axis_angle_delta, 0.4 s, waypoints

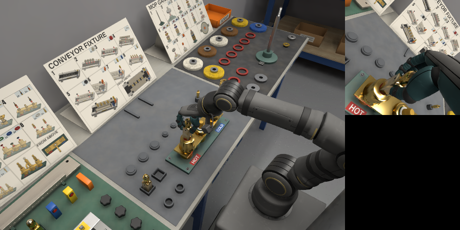R 368 74 153, 1 0 -100, 100 -3 1, 20, tips 13 24 104, 20 57 105, 5 57 105. Base. Camera 85 541 779, 41 -56 -72, -81 -59 -1

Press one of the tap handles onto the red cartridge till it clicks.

position: 0.0 0.0 0.0; rotation: -0.04 0.98 -0.20 0.2; gripper: 3.2; thumb: 0.0 -0.8 0.0; index: 0.0 0.8 0.0; middle: -0.1 0.7 0.0
base: 0.0 0.0 0.0
